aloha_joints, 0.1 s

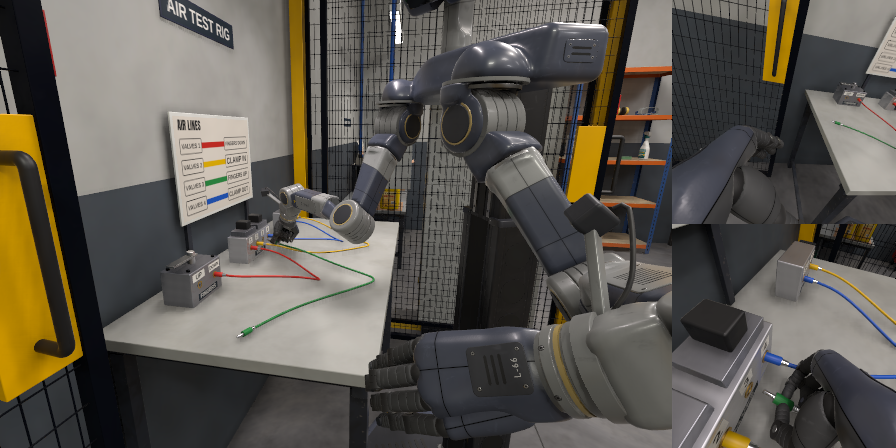R joints -30 37 88 91 133 59 -115, 439 -472 31, 47 1 -88, -35 -92 -19, 0, tips 18 36 106, 19 56 108, 7 46 62, -10 43 56, -22 42 51. L joints 106 46 -47 74 94 -115 -27, 256 471 191, -9 -71 -69, -99 13 0, 96, tips 15 12 123, 21 -106 124, 4 -106 125, -13 -107 122, -28 -104 102. Torso joints 621. Base. Camera 404 766 430, -15 -96 -26, -99 15 0
[1.854, 0.810, -0.825, 1.291, 1.633, -2.014, -0.469, 1.00, 0.015, 0.012, 0.123, 0.021, -0.106, 0.124, 0.004, -0.106, 0.125, -0.013, -0.107, 0.122, -0.028, -0.104, 0.102, -0.526, 0.652, 1.541, 1.592, 2.326, 1.021, -2.006, 0.00, 0.018, 0.036, 0.106, 0.019, 0.056, 0.108, 0.007, 0.046, 0.062, -0.010, 0.043, 0.056, -0.022, 0.042, 0.051, 0.621, 0.000, 0.000, 0.000]

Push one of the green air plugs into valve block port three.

[1.853, 0.810, -0.825, 1.292, 1.633, -2.014, -0.468, 1.00, 0.015, 0.012, 0.123, 0.021, -0.106, 0.124, 0.004, -0.106, 0.125, -0.013, -0.107, 0.122, -0.028, -0.104, 0.102, -0.522, 0.653, 1.537, 1.587, 2.332, 1.021, -2.014, 0.00, 0.021, 0.059, 0.090, 0.024, 0.034, 0.091, 0.007, 0.045, 0.062, -0.010, 0.043, 0.055, -0.022, 0.042, 0.051, 0.621, 0.000, 0.000, 0.000]
